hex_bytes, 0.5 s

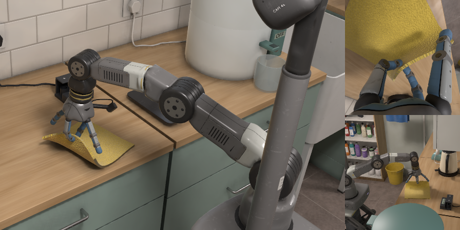R -177 924 1290, -10 99 1, -58 -5 -81, 4, tips 0 -9 122, 88 0 115, 0 8 122, -83 0 118. Camera 986, 5 54 84, 100 -10 0

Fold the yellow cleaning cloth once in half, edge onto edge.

7D86066375097E2816FFF80080080D800800800800800800800800800
